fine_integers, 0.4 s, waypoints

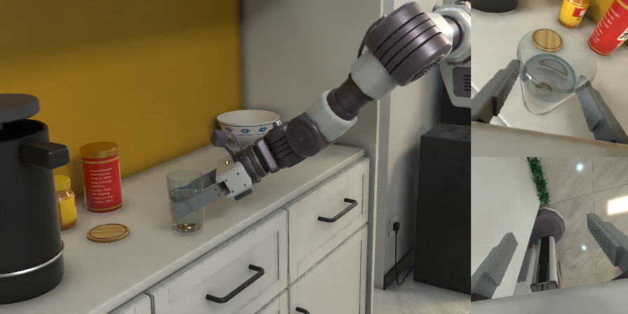R 542 -208 246, 0 0 -100, 0 -100 0, 104. L 436 650 57, 73 50 -47, 57 -82 0, 80. Camera -302 1515 484, 55 -78 -29, -82 -57 -3
54166,-20807,24605,31400,3,-26,10400,43602,65011,5693,-23481,-7304,-14088,8041

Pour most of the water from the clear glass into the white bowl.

54165,-20827,24594,31408,2,-13,10400,44179,65353,5051,-23458,-7303,-14126,8041
